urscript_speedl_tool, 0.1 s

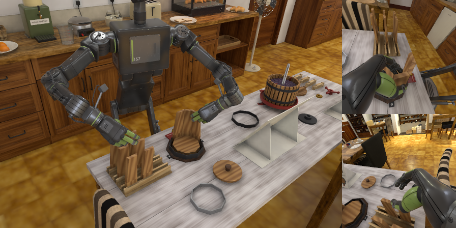R -120 627 794, 54 71 46, 63 3 -77, 34, tips 15 23 124, 23 71 126, 6 71 125, -10 40 66, -21 39 60. L 158 749 1131, -41 71 58, 72 -14 68, 30, tips 16 -25 124, 22 -71 124, 5 -71 123, -10 -40 66, -21 -39 60. Base. Camera 1679, 2 55 83, 100 -4 0

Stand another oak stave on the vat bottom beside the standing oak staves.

speedl(in_tool([0.000, 0.000, 0.000, 0.00, 0.00, 0.00]), a=5) # right
rq_move(165) # right
set_thumb([0.000, 0.000, 0.000]) # right
set_index([0.000, 0.000, 0.000]) # right
set_middle([0.000, 0.000, 0.000]) # right
set_ring([0.000, 0.000, 0.000]) # right
set_little([0.000, 0.000, 0.000]) # right
speedl(in_tool([0.002, 0.001, -0.005, 0.00, 0.00, 0.00]), a=5) # left
rq_move(165) # left
set_thumb([0.000, 0.000, 0.000]) # left
set_index([0.000, 0.000, 0.000]) # left
set_middle([0.001, 0.010, 0.003]) # left
set_ring([0.000, 0.000, 0.000]) # left
set_little([0.000, 0.000, 0.000]) # left
set_base([0.000, 0.000, 0.00])
